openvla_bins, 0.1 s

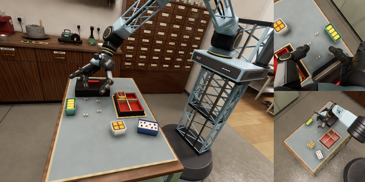R -215 -18 725, -34 94 -4, -92 -32 22, 64, tips 0 -45 176, 30 125 157, 0 42 178, -30 119 162. Camera 497, 16 -86 -49

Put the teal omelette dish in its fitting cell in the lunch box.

119 131 124 130 114 121 107 128 128 128 128 128 128 128 128 128 128 128 128
